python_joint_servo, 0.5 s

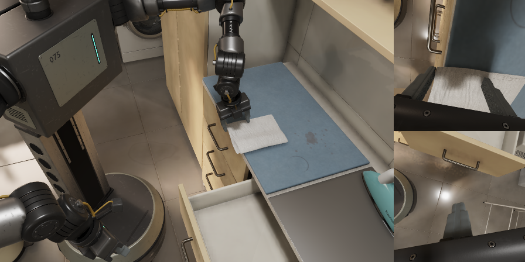R joints 102 63 -115 131 -53 -19 -104, 461 -311 941, 36 24 -90, 91 -30 28, 0. L joints 100 30 -125 106 -65 -11 119, 526 286 875, 16 16 -97, 69 69 22, 80. Torso joints 751. Camera 764 -510 1715, -31 61 -73, 89 45 0
right.servo_j([1.774, 1.100, -2.011, 2.284, -0.922, -0.326, -1.808])
right.gripper.move(0.000)
left.servo_j([1.738, 0.521, -2.182, 1.851, -1.135, -0.197, 2.076])
left.gripper.move(0.080)
torso.move(0.751)

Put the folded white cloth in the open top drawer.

right.servo_j([1.772, 1.102, -2.011, 2.281, -0.921, -0.324, -1.812])
right.gripper.move(0.001)
left.servo_j([1.727, 0.399, -2.199, 1.869, -1.230, -0.260, 2.238])
